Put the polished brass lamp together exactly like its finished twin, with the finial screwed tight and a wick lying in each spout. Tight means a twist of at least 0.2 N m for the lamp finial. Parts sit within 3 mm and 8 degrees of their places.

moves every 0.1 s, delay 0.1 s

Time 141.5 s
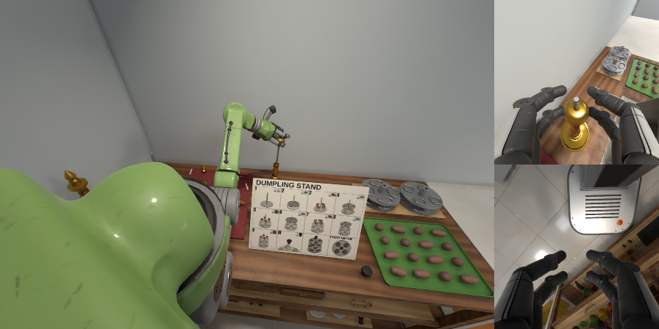C542 R560713221500600500436500577029t518477647i518523646m482523646r482477647e512635163 L537617421574557534542500409030t519523647i518477647m482475647r482525647e484608328 E550542

L500543499r500465485
L500534498500500500500
L500529498m500536484
L501523498r500465484
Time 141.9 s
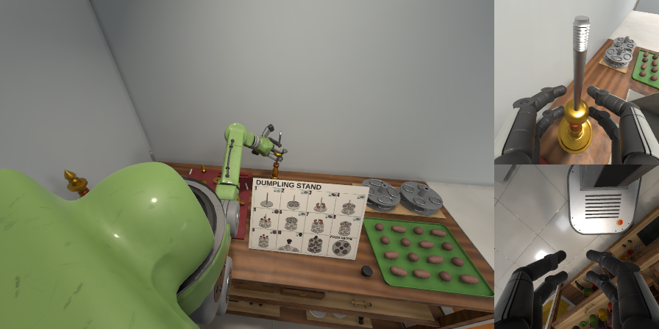C542 R560712222500600500436500577029t518477647i518523646m482523646r482477647e512634163 L537636421574557534542500409030t519523647i518477647m482475647r482525647e483616325 E550542

L500517498r500464484
L500509498
Lm500537483
hold
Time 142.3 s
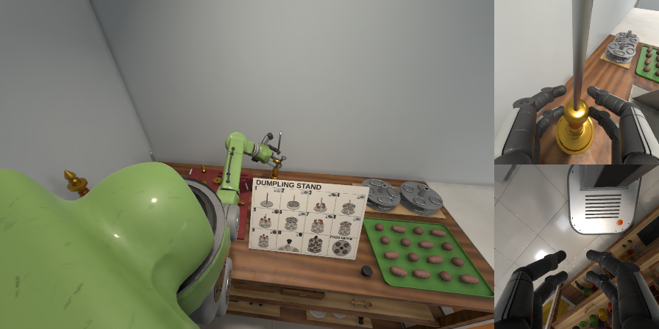C542 R560712221500600500436500577029t518477647i518523646m482523646r482477647e512634163 L537644421574557534542500409030t519523647i518477647m482475647r482525647e483619324 E550542

Lm500538483r500463483
hold
Lm500538482
hold
L500498497
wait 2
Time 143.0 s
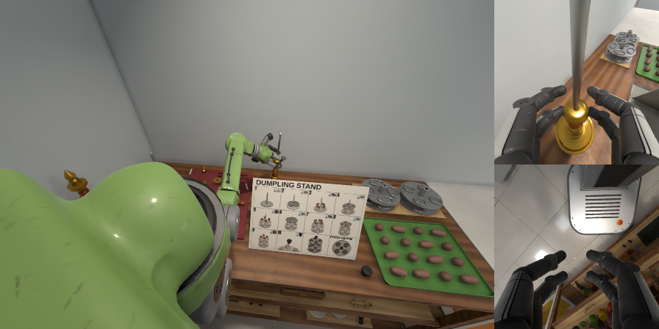C542 R560712221500600500436500577029t518477647i518523646m482523646r482477647e512634163 L537644421574558534542500409030t519523647i518477647m482474647r482525647e483619323 E550542

Lt500503500i500498500m500536483r500465484
Lt500509500i500492500m500530486r500471486
Lt500514499i500487500m500524488r500477488
Lt500513500i500486500m500520490r500482491
Lt500508500m500518491r500485492
